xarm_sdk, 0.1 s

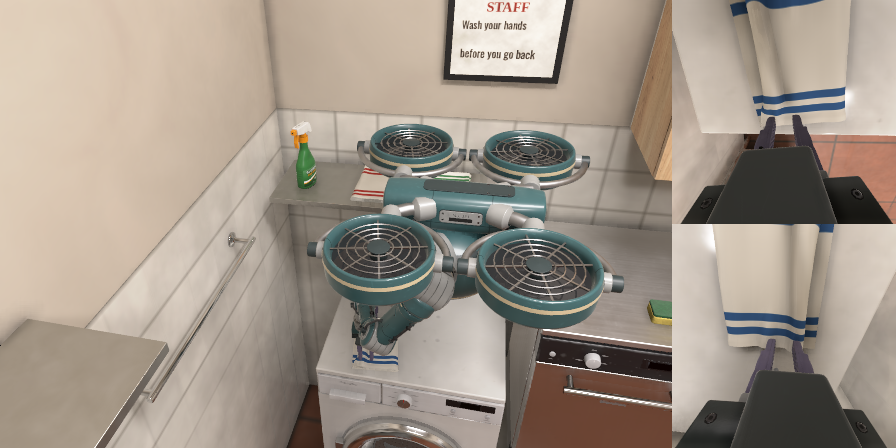R 246 -197 893, 0 0 -100, 99 11 0, 24. L 224 -14 896, 0 -1 -100, -99 -11 0, 24. Camera -40 1141 2225, 23 -79 -56, -97 -25 -5
right.set_servo_cartesian([245.6, -196.9, 893.3, -179.9, -0.2, 96.6])
right.set_gripper_position(259)
left.set_servo_cartesian([224.1, -14.5, 895.5, 180.0, -0.6, -83.8])
left.set_gripper_position(259)

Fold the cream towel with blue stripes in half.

right.set_servo_cartesian([235.5, -197.4, 903.3, -179.7, -0.2, 96.6])
left.set_servo_cartesian([214.4, -15.5, 904.9, 179.9, -0.4, -83.8])
